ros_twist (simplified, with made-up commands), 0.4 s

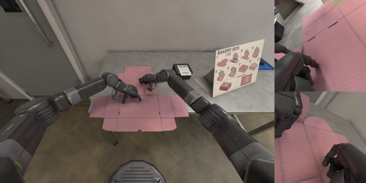R 620 -55 812, 10 12 -99, 64 76 15, 25, tips 17 19 106, 16 75 107, 6 44 74, -10 41 66, -22 39 60. L 497 34 814, 0 0 -100, -17 98 0, 67, tips 15 9 124, 15 -102 125, 6 -44 74, -10 -40 66, -22 -39 59. Base. Head 0 48. Camera 82 1 1397, 65 0 -76, 0 -100 0

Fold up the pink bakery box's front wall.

right_twist: {linear: {x: -0.002, y: -0.097, z: 0.119}, angular: {x: 0.07, y: -0.05, z: 0.17}}
right_gripper: {position: 0.026}
right_thumb: {thumb_x: -0.002, thumb_y: -0.003, thumb_z: 0.002}
right_index: {index_x: 0.000, index_y: 0.000, index_z: 0.000}
right_middle: {middle_x: 0.000, middle_y: 0.000, middle_z: 0.000}
right_ring: {ring_x: 0.000, ring_y: 0.000, ring_z: 0.000}
right_little: {little_x: 0.000, little_y: 0.000, little_z: 0.000}
left_twist: {linear: {x: 0.000, y: 0.000, z: 0.000}, angular: {x: 0.00, y: 0.00, z: 0.00}}
left_gripper: {position: 0.065}
left_thumb: {thumb_x: 0.000, thumb_y: 0.000, thumb_z: 0.000}
left_index: {index_x: -0.001, index_y: 0.006, index_z: 0.001}
left_middle: {middle_x: 0.000, middle_y: 0.000, middle_z: 0.000}
left_ring: {ring_x: 0.000, ring_y: 0.000, ring_z: 0.000}
left_little: {little_x: 0.000, little_y: 0.000, little_z: 0.000}
cmd_vel: {linear: {x: 0.000, y: 0.000}, angular: {z: 0.000}}
head: {pan: 0.00, tilt: 0.00}
